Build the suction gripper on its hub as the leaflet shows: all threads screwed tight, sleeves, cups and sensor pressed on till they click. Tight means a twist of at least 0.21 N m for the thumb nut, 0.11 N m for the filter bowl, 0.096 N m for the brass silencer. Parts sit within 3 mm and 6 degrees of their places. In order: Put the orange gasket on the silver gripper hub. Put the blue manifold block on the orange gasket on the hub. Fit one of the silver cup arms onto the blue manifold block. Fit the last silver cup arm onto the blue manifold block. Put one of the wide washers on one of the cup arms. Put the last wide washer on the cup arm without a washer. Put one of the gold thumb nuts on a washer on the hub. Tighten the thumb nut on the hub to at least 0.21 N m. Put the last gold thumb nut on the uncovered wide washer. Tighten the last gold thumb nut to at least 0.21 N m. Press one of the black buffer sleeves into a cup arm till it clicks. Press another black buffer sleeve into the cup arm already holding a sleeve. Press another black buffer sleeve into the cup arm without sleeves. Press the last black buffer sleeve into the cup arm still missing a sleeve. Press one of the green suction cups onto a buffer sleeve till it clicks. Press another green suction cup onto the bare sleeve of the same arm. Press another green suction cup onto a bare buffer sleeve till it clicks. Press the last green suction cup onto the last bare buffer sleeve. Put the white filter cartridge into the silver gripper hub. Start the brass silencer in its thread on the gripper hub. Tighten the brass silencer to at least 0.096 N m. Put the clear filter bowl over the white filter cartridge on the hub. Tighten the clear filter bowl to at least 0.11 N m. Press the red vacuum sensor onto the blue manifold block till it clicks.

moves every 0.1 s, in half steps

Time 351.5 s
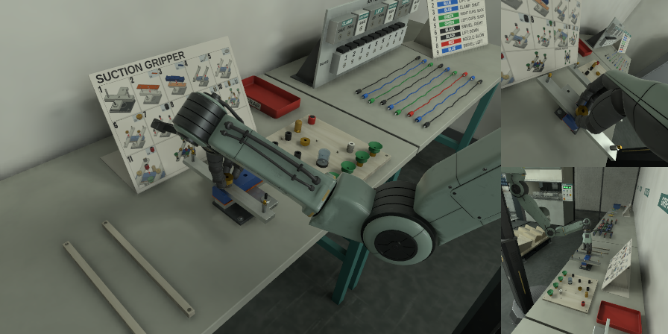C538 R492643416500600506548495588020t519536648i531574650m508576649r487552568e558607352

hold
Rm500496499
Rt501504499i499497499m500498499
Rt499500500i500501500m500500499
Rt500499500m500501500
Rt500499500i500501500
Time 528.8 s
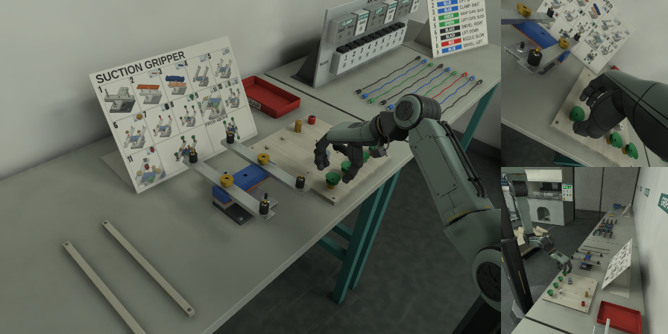C538 R559656442497600506428494569049t519522649i531590650m508590650r487549579e605622340

R499514498
R499526498t500502500i500499500m500499500
R499530498t500506500i500495500m500495500
R500524500t500509500i500492500m500492500
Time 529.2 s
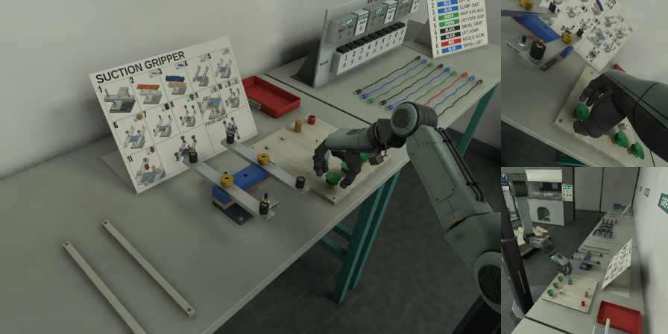C538 R558661442498600506428494569043t519525649i531588650m508587650r487549579e605622339

R500516500t500511500i500490500m500490500
R500506500502502499500t500510500i500490500m500490500
Rt500502500i499499500m500499500r500500499
Rt500502499i499501500m500501500r500500497
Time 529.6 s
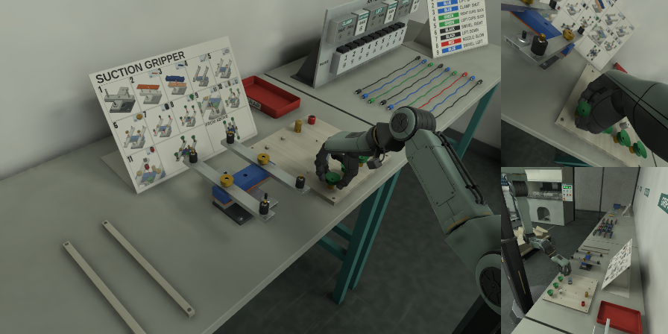C538 R558662442498600507429494570028t519533649i531580650m508579650r487549579e606622339

Rt501505499i500498500m500498500r500500496
Rm500496500
Rm500497499r500500497
R498496501r500501497
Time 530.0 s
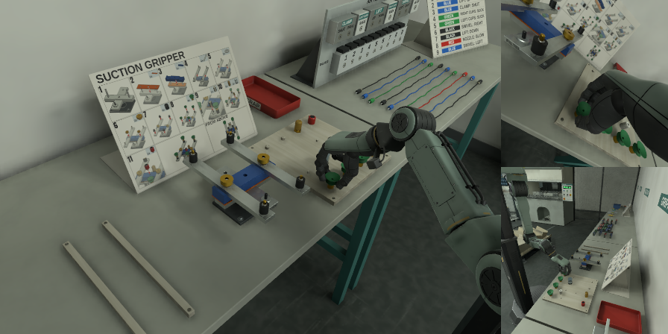C538 R558662442498600507429494570025t519534649i531578650m508578650r487549575e606622338

R496480502
R490462503m500499500
R469446510499500498500
R447440515496500497500t500505499i499498499m500498500r500500499
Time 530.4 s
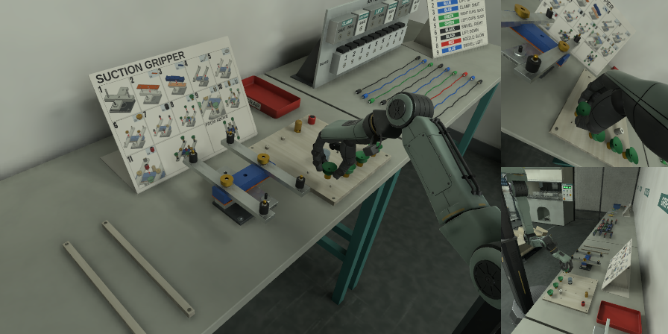C538 R554653443499600506429495570024t520534649i531578650m508578650r487550573e604622342

R425444517
R414452517496500497500
R407458513496500497500
R404460511497500499500
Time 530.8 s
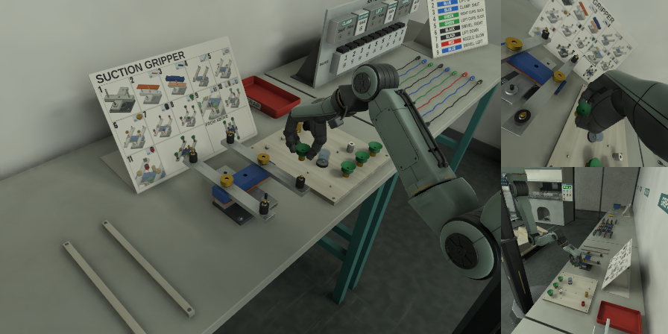C538 R537644447501600504429498570024t519535649i530578650m508577650r487550572e596619354

R402464507497498499500
R402468503496498497500
R400472499
R400474495499500498500
